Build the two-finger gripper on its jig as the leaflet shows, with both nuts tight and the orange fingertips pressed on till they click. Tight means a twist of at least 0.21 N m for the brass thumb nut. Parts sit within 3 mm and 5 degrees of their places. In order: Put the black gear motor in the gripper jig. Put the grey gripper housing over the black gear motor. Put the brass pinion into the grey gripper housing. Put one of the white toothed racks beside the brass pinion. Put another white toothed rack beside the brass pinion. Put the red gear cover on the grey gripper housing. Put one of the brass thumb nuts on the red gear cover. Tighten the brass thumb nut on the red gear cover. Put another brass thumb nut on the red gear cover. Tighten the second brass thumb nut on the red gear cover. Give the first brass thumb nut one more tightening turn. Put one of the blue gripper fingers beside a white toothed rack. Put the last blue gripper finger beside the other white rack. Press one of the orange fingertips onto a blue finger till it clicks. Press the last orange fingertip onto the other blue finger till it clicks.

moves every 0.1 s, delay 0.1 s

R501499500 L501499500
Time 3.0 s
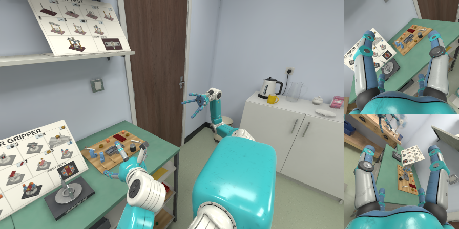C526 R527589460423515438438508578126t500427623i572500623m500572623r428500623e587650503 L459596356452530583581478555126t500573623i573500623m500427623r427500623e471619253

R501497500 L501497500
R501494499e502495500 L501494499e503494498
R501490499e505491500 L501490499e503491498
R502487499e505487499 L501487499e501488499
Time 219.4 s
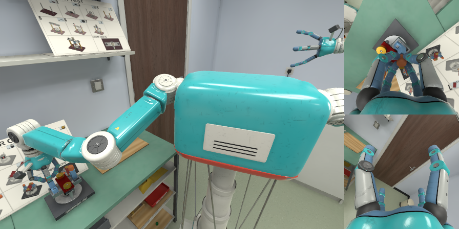C526 R643510447421514559561508579126t500427623i572500623m500572623r428500623e699568389 L377624361500600500437500423015t500514623i514500623m500485623r485500623e447576345

Lt500487493i481501489m500519489r518501490
Lt500485491i479501487m500521487r520501488
Li478501486m500522487r521501487
Li478501486r521501487
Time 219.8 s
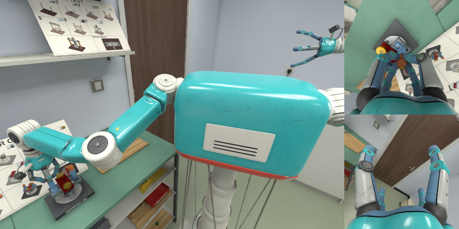C526 R643510447421514559561508579126t500427623i572500623m500572623r428500623e699568389 L377624361500600500437500423015t500514623i513500623m500485623r485500622e447576345

L500502500t500477484i468501475m500531476r531501477
L500503500t500470476i460501462m500540463r539501464
L500504500t500470475i460501461m500540462r539501463
L500506500i460501461r539501463
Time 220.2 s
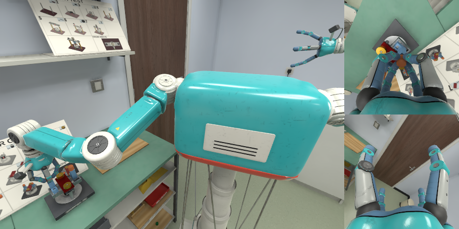C526 R643510447421514559561508579126t500427623i572500623m500572623r428500623e698568389 L377624361500600500437500423013t500513622i513500622m500486622r486500622e447576345

L500508500i460501461r539501464
L500509500i460501461r539501464
L500510500
L500510500
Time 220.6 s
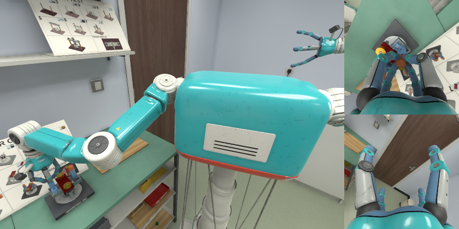C526 R643510447421514559561508579126t500427623i572500623m500572623r428500623e698568389 L377625361500600500437500423013t500512622i513500622m500486622r486500622e447576345

L500508500
hold
L500507500
L500503500
L500501500
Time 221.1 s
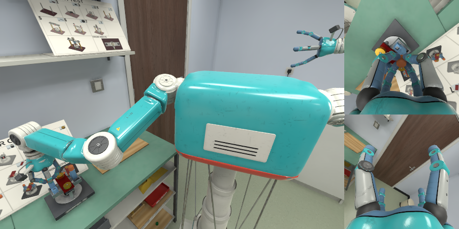C526 R643510447421514559561508579126t500427623i572500623m500572623r428500623e698568389 L377626361500600500437500423013t500513622i513500622m500486622r486500622e447576345

hold
hold
L500499500
hold
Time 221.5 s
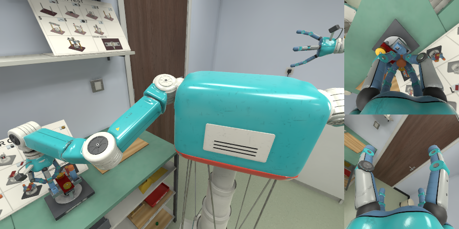C526 R643510447421514559561508579126t500427623i572500623m500572623r428500623e698568389 L377626361500600500437500423013t500513622i513500622m500486622r486500622e447576345

hold
hold
L500501500t500474481i464501469m500536470r535501471
Lt500488493i482500490m500518490r517500490
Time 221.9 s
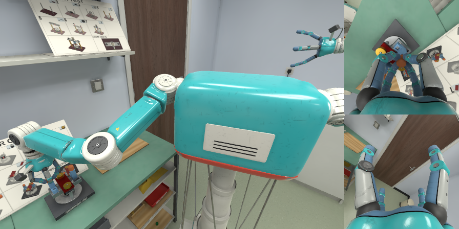C526 R642510447421514559561508579126t500427623i572500623m500572623r428500623e699568389 L377626361500600500437500423013t500513622i513500622m500486622r486500622e447576345

L500502501t500501500i500500501m500500501r500500501
Lt500502500i501500500m500498500r499500500
Lt500502500i502500500m500497500r498500500
L500500500t500503499i503500499m500497499r497500499
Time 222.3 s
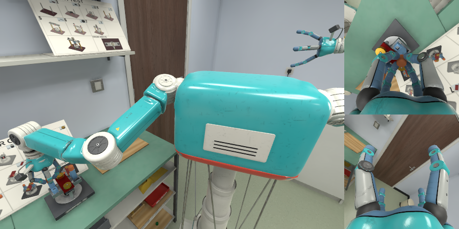C526 R643510447421514559561508579126t500427623i572500623m500572623r428500623e699568389 L377626361500600500437500423018t500516622i515500623m500484623r484500623e447576345

L500489500500501501500t500511500i512500499m500489500r489500500
L500477500500505501500t500520500i522500499m500481500r480500500
L501475501498514503500t500518501i520500500m500482501r482500501e502495496
L501479502497523505500i513500501e506502497
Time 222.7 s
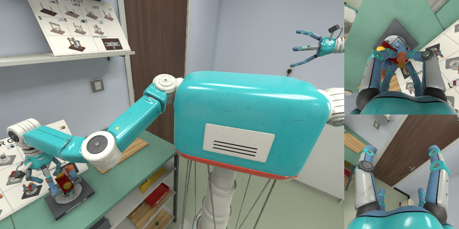C526 R642510447421514559561508579126t500427623i572500623m500572623r428500623e698568389 L377620361499600500432499427046t500531623i529500622m500471623r471500623e448574343

L502483503496527506500e508501495
L503484503495527506500e509504496
L504485504495527505500e508502496
L505486505494527504500e508502496
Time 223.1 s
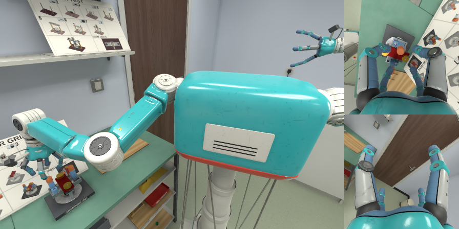C526 R642510447421514559561508579126t500427623i572500623m500572623r428500623e699568389 L378613362488599496409488460061t500537623i538500623m500463623r463500623e451575341

L505487507494523504500e507504498
L506489508495518503500e506504498
L504493505
L501497501499503500500
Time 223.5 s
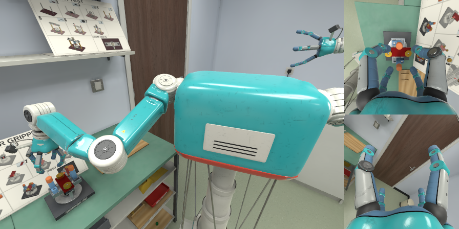C526 R642510447421514559561508579126t500427623i572500623m500572623r428500623e699568389 L380608365481598493402480491061t500538623i538500623m500463623r463500623e454576340

L500499500500501500500
hold
hold
hold
